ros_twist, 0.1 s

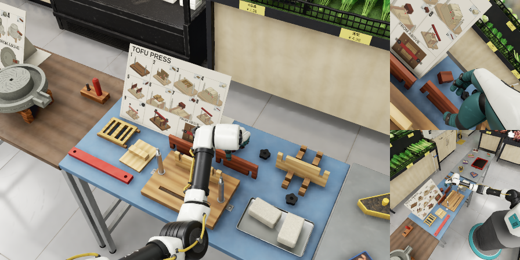R 535 -610 127, -2 -1 -100, 90 -44 -1, 42, tips 15 18 124, 24 76 126, 6 75 125, -10 40 66, -22 39 59. Base. Camera -286 -413 1228, 64 -6 -76, -15 -99 -4

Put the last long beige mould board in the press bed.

twist: {linear: {x: -0.001, y: 0.006, z: -0.001}, angular: {x: 0.00, y: 0.00, z: 0.00}}
gripper: {position: 0.042}
thumb: {thumb_x: 0.000, thumb_y: 0.000, thumb_z: 0.000}
index: {index_x: 0.000, index_y: 0.000, index_z: 0.000}
middle: {middle_x: 0.000, middle_y: 0.000, middle_z: 0.000}
ring: {ring_x: 0.000, ring_y: 0.000, ring_z: 0.000}
little: {little_x: 0.000, little_y: 0.000, little_z: 0.000}
cmd_vel: {linear: {x: 0.000, y: 0.000}, angular: {z: 0.00}}
